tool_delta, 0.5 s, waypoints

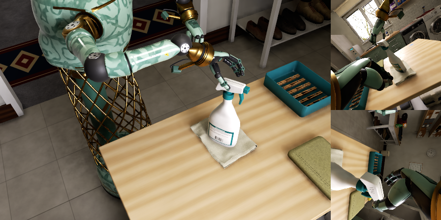R 161 570 635, 55 73 -41, 60 0 80, 56, tips 13 5 104, 18 74 105, 3 73 105. L 65 640 863, -6 94 -34, -58 24 78, 0, tips 12 -34 104, 20 -41 105, 6 -41 105. Camera 1626, -4 73 68, 100 6 0

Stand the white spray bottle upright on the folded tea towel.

R503479421500500500512t500494500i500506500m500507500 L501501500500500500501t500498499i500501499m500502500
